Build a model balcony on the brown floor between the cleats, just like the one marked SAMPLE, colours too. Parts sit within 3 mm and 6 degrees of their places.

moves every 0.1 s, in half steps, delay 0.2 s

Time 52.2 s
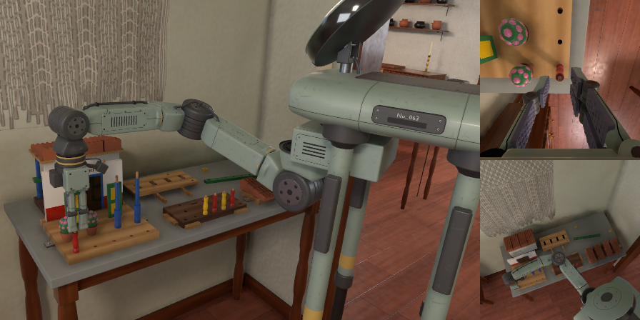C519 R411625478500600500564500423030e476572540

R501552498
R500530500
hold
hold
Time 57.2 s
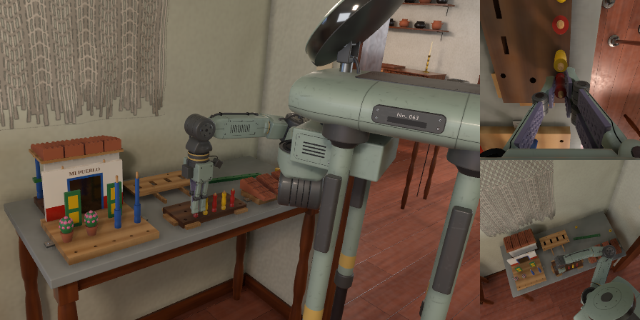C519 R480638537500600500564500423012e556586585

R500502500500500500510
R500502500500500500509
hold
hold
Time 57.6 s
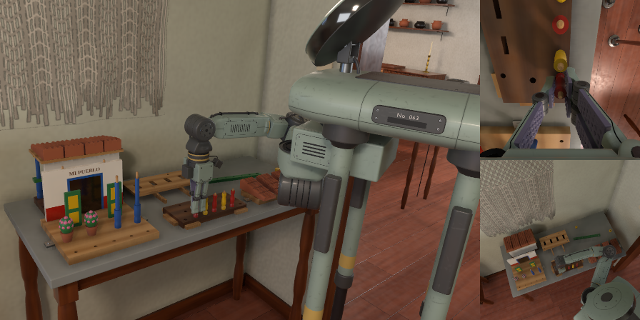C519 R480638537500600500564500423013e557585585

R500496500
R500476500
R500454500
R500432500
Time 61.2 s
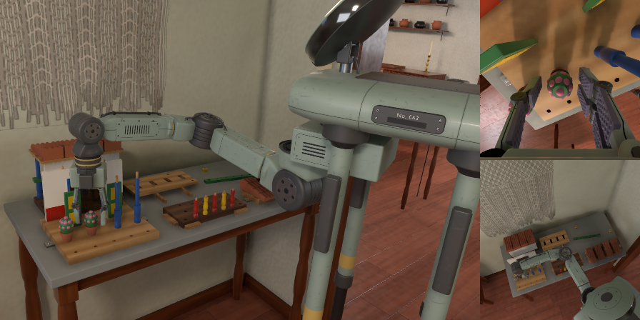C519 R413635501500600500599500517052e484585556

R500498500500500500478
hold
hold
hold
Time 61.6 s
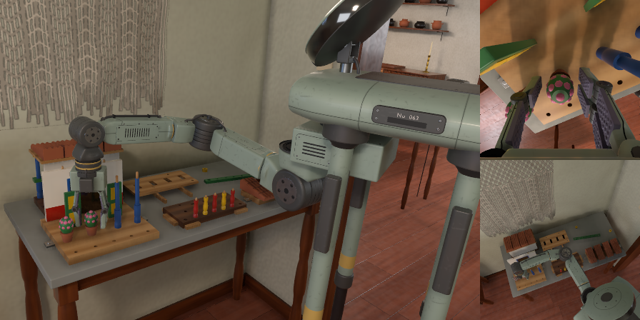C519 R413636501500600500599500517052e484586556

hold
hold
hold
hold
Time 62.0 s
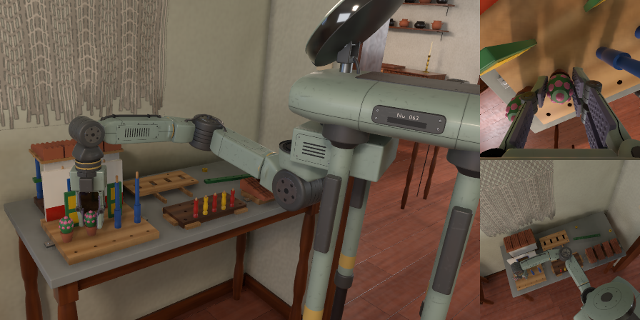C519 R413636501500600500599500517034e484586556

R502482501
R506462500
R527448502500506500500
R549450504500514500500
R574456510500520500500e547470537
R595464516500526500500e565470549
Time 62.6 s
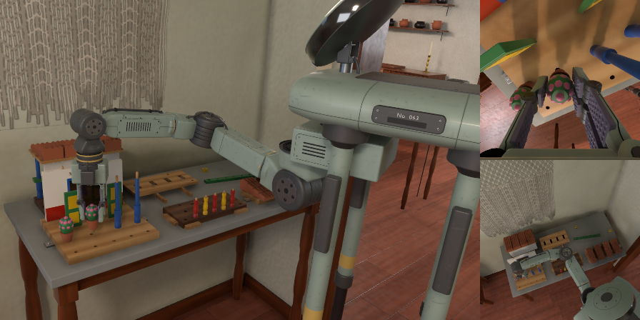C519 R415630501500600500599500515034e485583557

R604470523499528498500e572476551
R606472530499528498500e579482551
R599470540499528496500e584482548
R593468551499528498500e589484544
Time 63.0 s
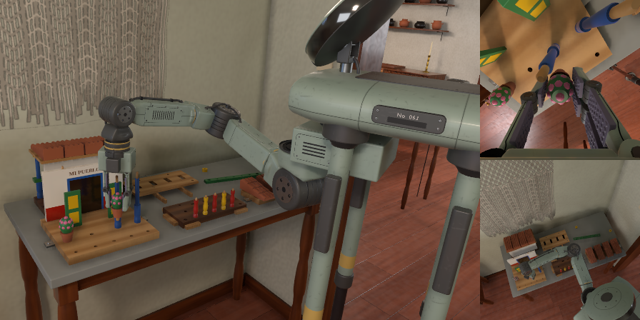C519 R433622504498600500600502498034e498577566

R585468563499528498500e594488541
R582472575501530498500e601494539
R574478579501528498500e601500533
R575486585501528498500e616486523
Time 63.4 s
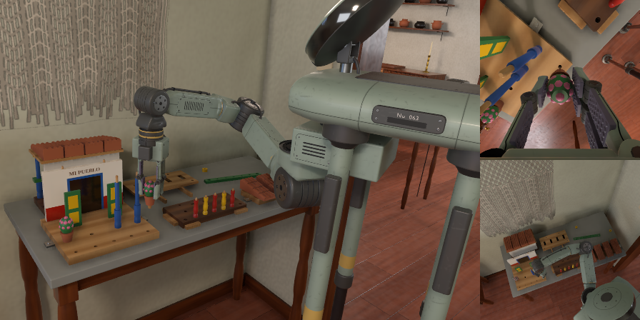C519 R452616514499600500598501478034e517574576

R573494589499530498500e628478513
R573502589499530498500e625490508
R573510585501528498500e613514507
R573518583501528498500e611518500
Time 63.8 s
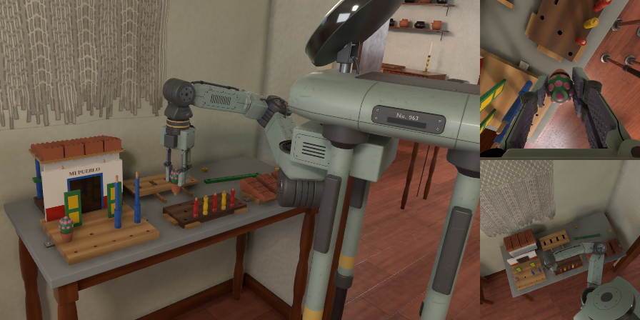C519 R468612531499600500591501459034e541572581

R573522583501528498500e617498485
R573526583501528498500e615498478
R572532578501528498500e605514477
R569536575500528500500e592530478
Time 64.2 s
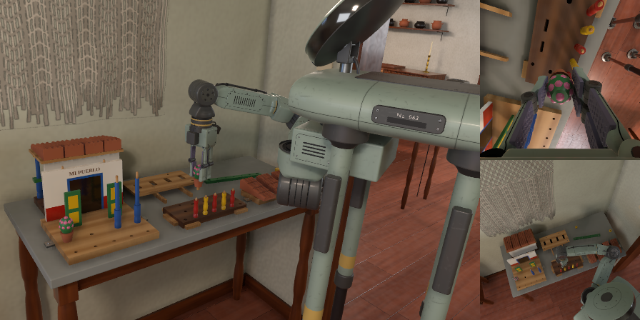C519 R482616549500600500581500441034e565574581

R563540567502526501500e578532478
R552540555502520499500e562530481
R533534535502512499500e537524488
R517526520e521516494
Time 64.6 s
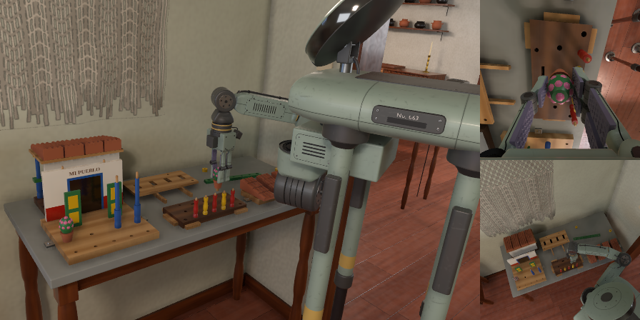C519 R497623564500600499568500427034e585579577

R508514509
hold
R500500500
hold
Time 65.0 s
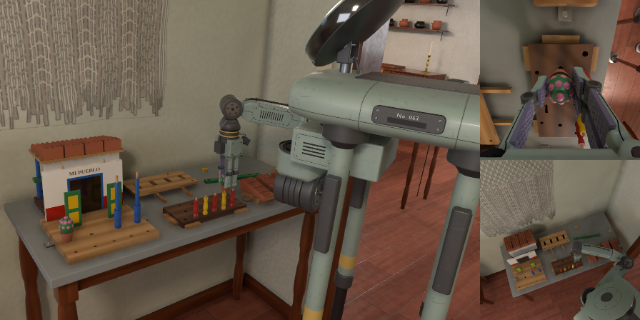C519 R502629570500600500564500423034e591583575

R500502500
R500510500
R501518498498500501500
R501518498
R502514501
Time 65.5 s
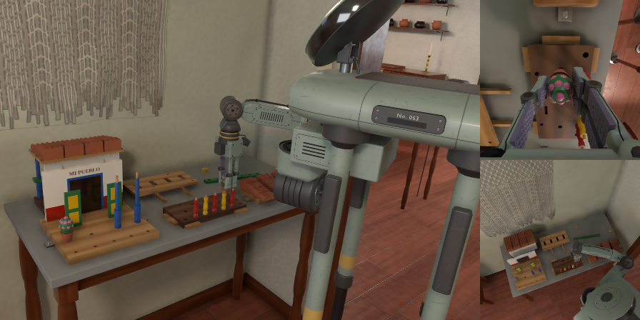C519 R502630570500600500564500423034e591583575

R500512500
R500514500
R500518500
R500520500
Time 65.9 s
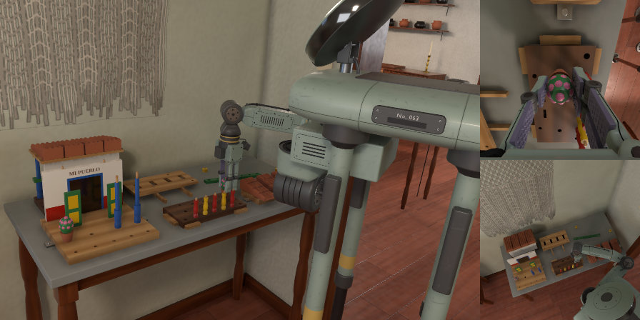C519 R502633569500600499564500423034e592586575

R500514500
R500506500
hold
hold
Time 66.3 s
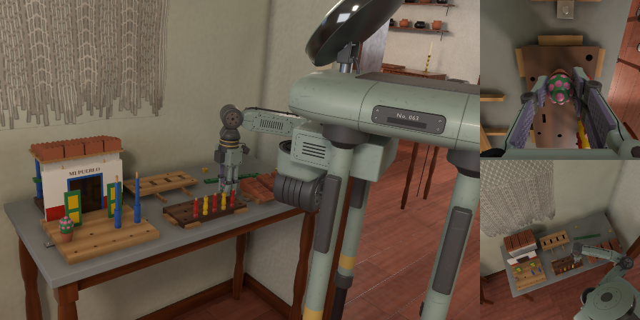C519 R502636569500600499564500423034e592588575

R500502500500500500510
R500502500501500498508
hold
R500500500500500500500
R500486500
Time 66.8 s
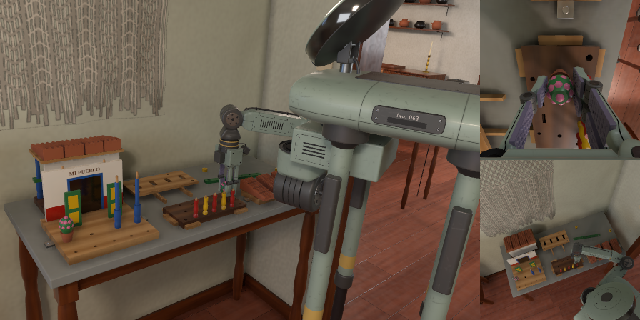C519 R502637569500600500564500423038e592588575

R500462500e499474496
R498440499
R497424497e492450493
R481430486500500500510e478440496
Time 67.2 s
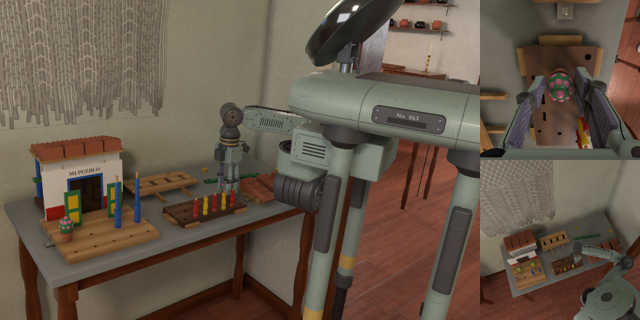C519 R502635569500600500564500423042e591586575

R457444470e452442506
R430462454e426452517
R415476443e406460522
R407484434e396460519
